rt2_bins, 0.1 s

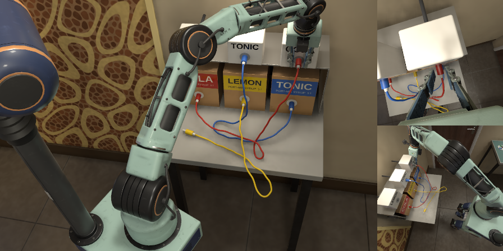R 721 -75 1105, 28 11 -95, 38 -92 0, 32. Base. Camera -242 -425 1960, 49 44 -75, 58 -81 -10

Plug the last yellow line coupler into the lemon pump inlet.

0 124 128 134 128 128 128 196 128 128 128
